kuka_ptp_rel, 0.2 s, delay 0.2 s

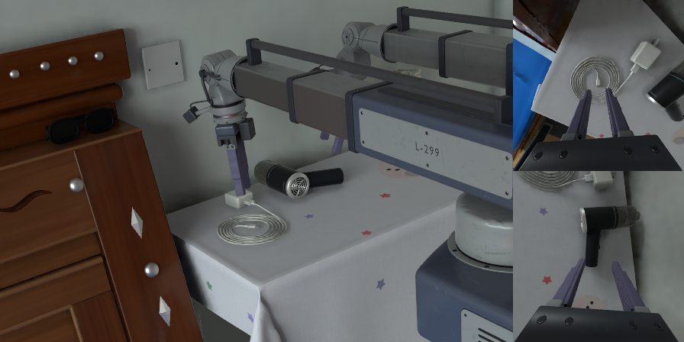R joints 1 137 137 12 -75 101, 786 -140 104, 26 19 -95, 94 -26 21, 52. L joints -3 141 163 3 -93 -137, 741 122 92, -5 -5 -100, 64 -77 0, 26. Torso joints 540. Camera -533 888 678, 79 -50 -35, -56 -82 -10

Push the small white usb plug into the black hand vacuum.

SET_torso({t1 0.9})
